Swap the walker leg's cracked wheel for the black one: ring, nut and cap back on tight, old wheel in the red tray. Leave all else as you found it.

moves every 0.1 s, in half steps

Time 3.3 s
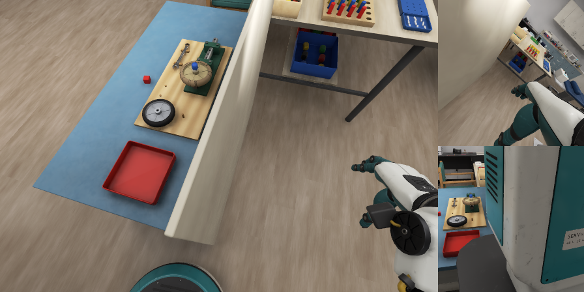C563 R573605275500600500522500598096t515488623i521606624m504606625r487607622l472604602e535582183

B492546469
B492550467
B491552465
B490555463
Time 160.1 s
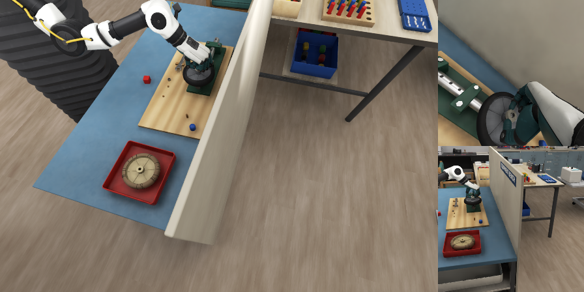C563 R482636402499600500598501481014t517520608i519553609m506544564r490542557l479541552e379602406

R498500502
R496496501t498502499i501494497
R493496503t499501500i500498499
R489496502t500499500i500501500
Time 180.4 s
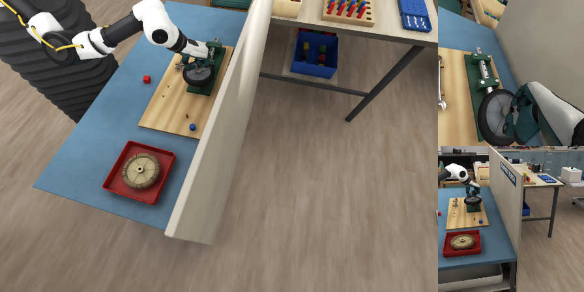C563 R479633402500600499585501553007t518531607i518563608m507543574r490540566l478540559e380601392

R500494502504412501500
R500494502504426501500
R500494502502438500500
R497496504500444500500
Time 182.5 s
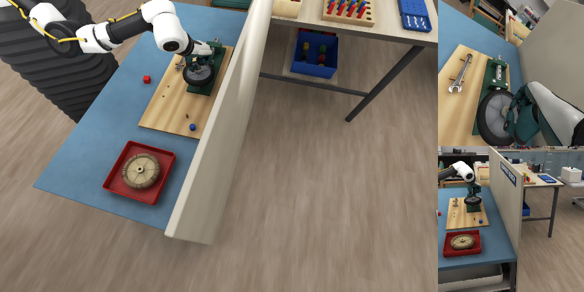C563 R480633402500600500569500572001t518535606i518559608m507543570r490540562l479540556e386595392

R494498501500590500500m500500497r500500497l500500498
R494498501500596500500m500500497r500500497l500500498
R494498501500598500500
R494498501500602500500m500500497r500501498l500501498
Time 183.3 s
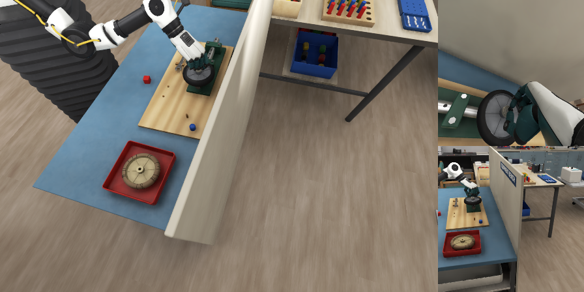C563 R478632401500600501577500436001t518535606i519558608m507544564r490541557l478542552e382608414

R495500505500616502500
R497498506498608502500m500501500r499501499
R497498506498588502500
R497498506498572502500
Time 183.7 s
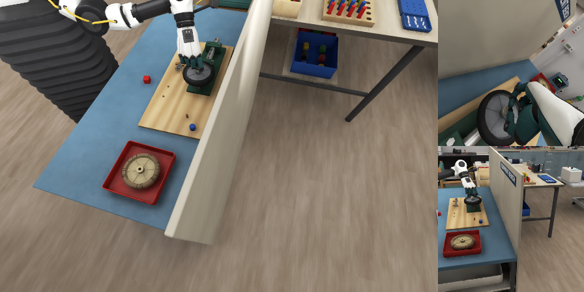C563 R478632402501600501511501401001t517535606i523557607m507545563r490542556l478542551e395596428

R497500504500564502500
R497500504500554500500
R495498503500532500500
Rt503510495r500501500
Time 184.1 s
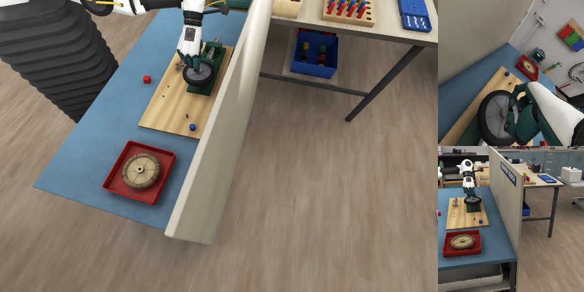C563 R478632402501600500474500403001t517534606i523557607m507545563r490542556l478542550e403583432

R495498503500502502500
hold
hold
R497498504500496500500t502507497i498492495
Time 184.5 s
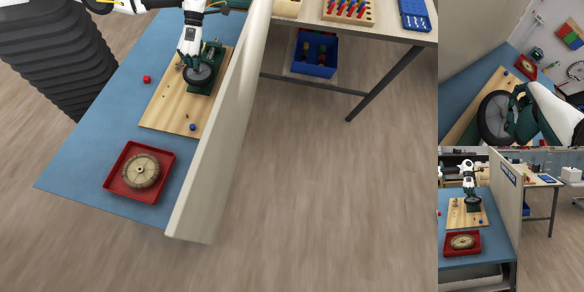C563 R478632402500600500473500404001t517535606i523557607m507545563r490543556l478542550e404583432

R498498502500488500500t500502499i499498499
R498500502500466500500t500498500i501501500
R496500501500444500500t500496500i501504500
R496498499500432500500i501503500
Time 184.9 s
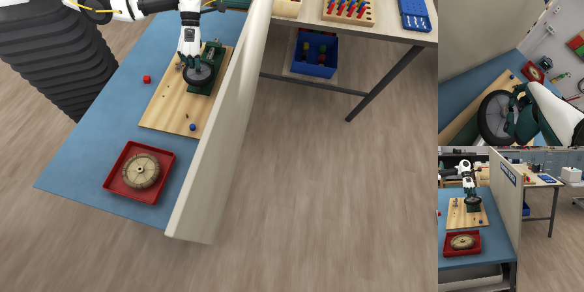C563 R478633402500600500496500400004t517533606i523559607m507545563r490543556l478542550e398592430

R498496500500420500500t500498500
R498496498500404500500i498502500m500499504r500499502l500499501
R498496498500390500500m500498507r500500504l501498505
R498496498500382498500t500500501i497502501m500498507r500499504l500498504
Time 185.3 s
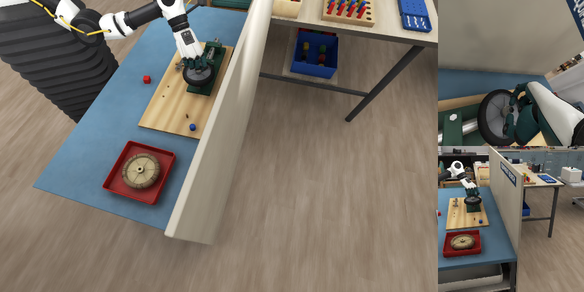C563 R478633402499600501560501420007t517531606i522562607m507544567r490542558l478541552e385606420

R500496500500382498500i497501501m499500506r500498506l501498505
R502496500500384498500m499500504r500498505l500500503
R502494502500386498500i498500500r500499504l500500503
R500494502502392500500m500500502l500500502
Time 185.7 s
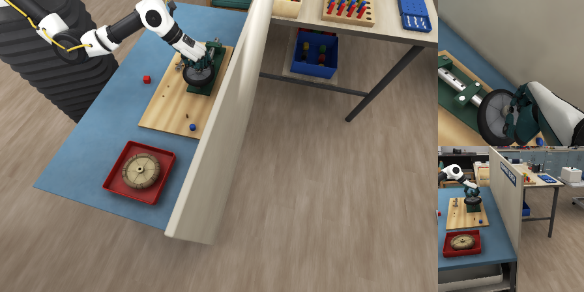C563 R479633401500600499600500493007t517531607i519563608m506543573r490540565l478540557e378607400

R502494502502398500500r500500501
R502494502502402498500r500500501l501500501
R500494502502406498500l501500501
R500494502502414500500
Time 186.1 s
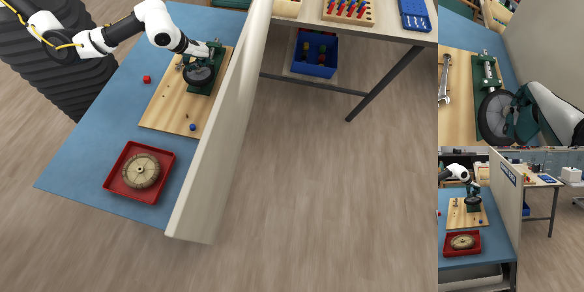C563 R479633402500600499579501561007t517531607i518563608m506543574r490540566l479539559e383598391

R500494502502428500500
R498494502502440500500
R498494502502444500500
R497494504500448500500
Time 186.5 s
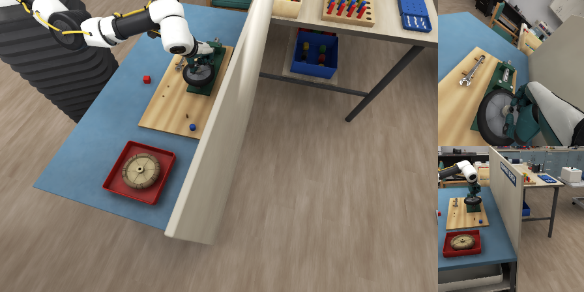C563 R480633402500600500541500591007t517531607i518563608m506543574r490540566l479539559e395587396

R495494503500466500500
R495494503500486500500
hold
hold
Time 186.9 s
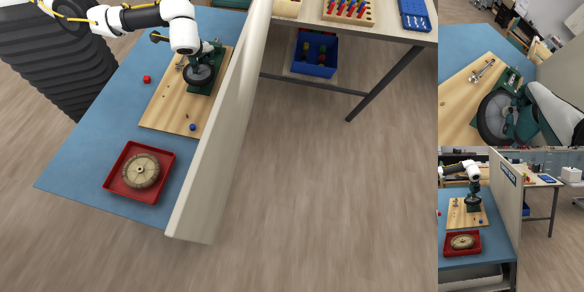C563 R480633402500600501527499596007t517531607i518563608m506543574r490540566l479539559e400581400

hold
hold
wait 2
R494496501
hold
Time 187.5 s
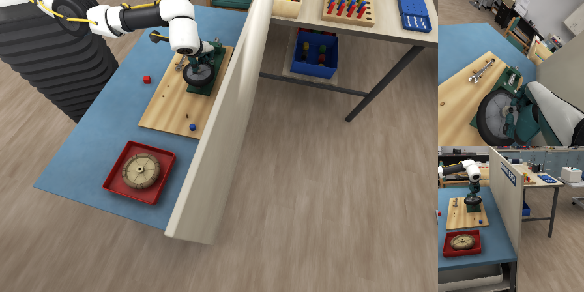C563 R480633402500600500527500596007t517531607i518563608m506543574r490540566l479539559e400581400

hold
hold
R496496501500502500500t500505500i500495500
R496496501500504500500
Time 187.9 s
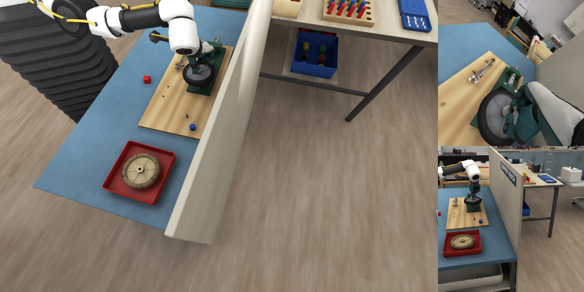C563 R479633402500600500528500596004t517533607i518561608m506543574r490540566l479539559e400581400

R496496501500504500500i501494500
R496496501498508500500t500498499i500499499
R496496501498530500500t501502498i501495497m500500499r500500499l500500499
R496496499500550500500t502507495i502491494m500500497r500500497l500500497
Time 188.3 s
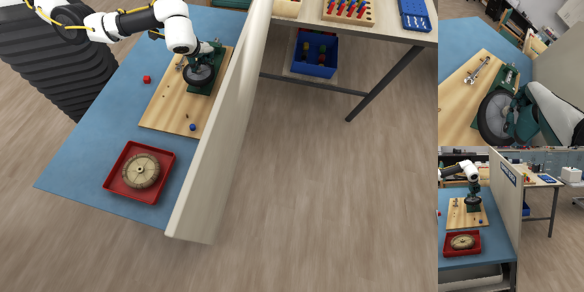C563 R480633402500600499542501591002t517534606i518559608m506543574r490540566l479539559e396586397

R494496499500560500500t502511495i502489494
R494496499500568500500t502509495m500500497r500500497l501501497
R494496501500578498500t501510495i502488493m500500497r500500497
R494496501500588498500m500500497r500500497l501501498
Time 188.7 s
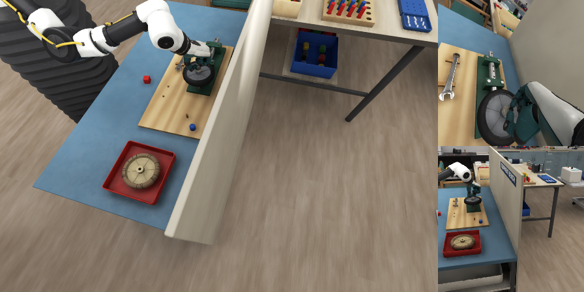C563 R479633401500600500582500557001t518535605i518559608m506543569r490540562l479540555e384597391

R494496501500594500500m500500497r500500497l500500498
R494496501500600500500t500509496m500500497l500500498
R493496503500602500500i503487493m500500497r500501497l500500498
R493498503500608500500
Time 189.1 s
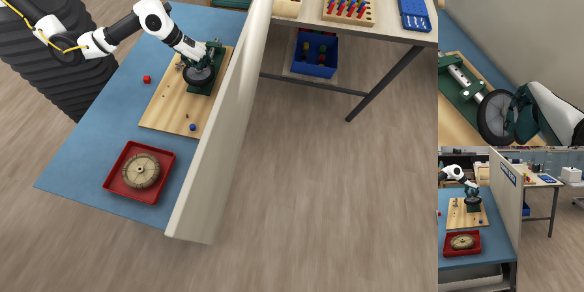C563 R479633401500600501599500487001t518536606i521559609m506543566r490540558l479541553e377606398

R493498503500612500500i502487492m500501498r500501498l500501498
R493498505498618502500
R495500505498622502500
R495500505498618502500m500501498r500501499
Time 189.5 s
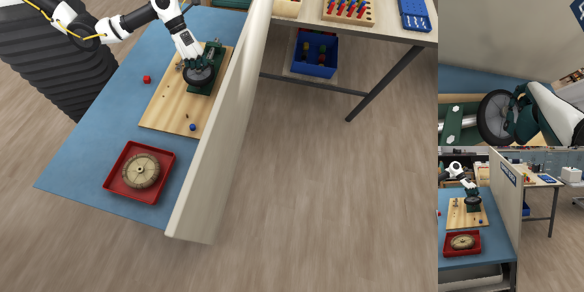C563 R478633401501600501555501416001t518535606i522559609m506544564r490541557l478542551e384606418

R495498505498612502500
R495498505498594502500
R497498504498576502500t501510495r499502499
R497498504500566502500
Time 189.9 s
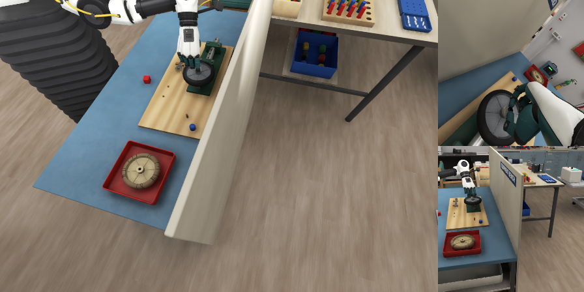C563 R478633402501600500493500400001t518535606i522558608m506545562r490543556l478542551e397593429

R497498504500556502500
R496498501500532500500
R496498501
hold
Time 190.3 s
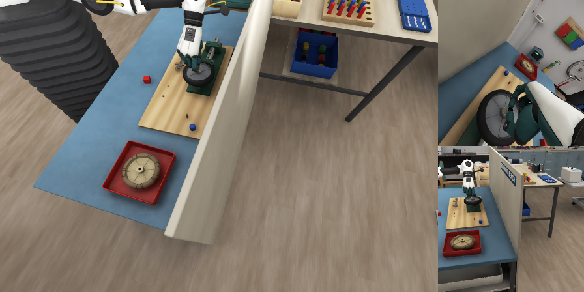C563 R478633402501600500473500404001t518535606i522558608m506545562r490543556l478542551e404583432

hold
R496498501500496502500t501506497i499492495
R496498501500488502500t500502499i499498499
R496498501500464500500t500498500i501502500
R496498499500440500500t500496501i501504500
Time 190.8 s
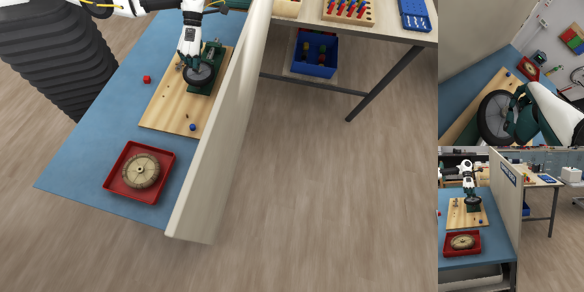C563 R478633402500600500484500401002t518534605i521558608m506545562r490543556l478542551e401588431

R496498499500430500500
R498496500500416500500t500498500
R500496500500400500500i499502500m500499504r500498504l500499503
R498496498500388498500i498501500m500498507r500499503
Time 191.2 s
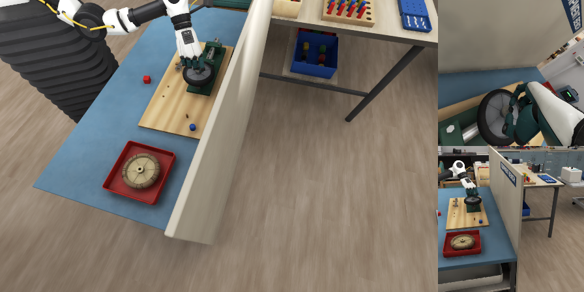C563 R478633402499600500544501410008t518531606i521562608m506545563r490543557l478541552e388603423

R498494498500382498500i498501500m500499508r500498507l501498506
R500494500500380498500t499500501i498500500m500500506r500500504
R502494500500382498500i498500500m500500505r500500504l500500503
R502496502502388500500r500500502l500500502
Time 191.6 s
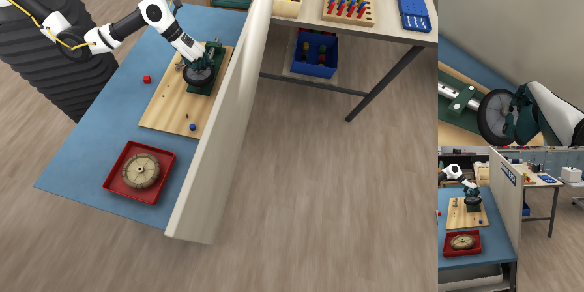C563 R478633401500600499597500474007t517531606i519563608m506543572r490541563l478539557e378608404

R500496502502392500500r500500502
R499494504502398498500
R500494502502402498500r500499501l501500501
R502494502502406500500
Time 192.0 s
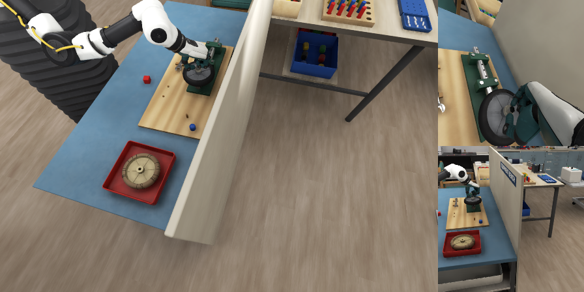C563 R479633401500600499587501549007t517531607i518563608m506543574r490541565l479539559e380600391

R502494502502414500500r500499501
R499494504502428500500
R497494504502438500500
R497494504500444500500
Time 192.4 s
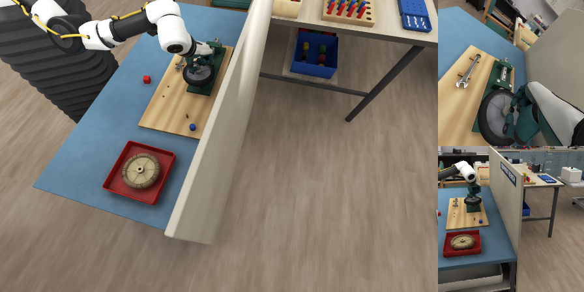C563 R479633402500600500549500587007t517531607i518563608m506543574r490540566l479539559e392590395

R497494504500450500500
R495494503500470500500
hold
R494496499500498500500
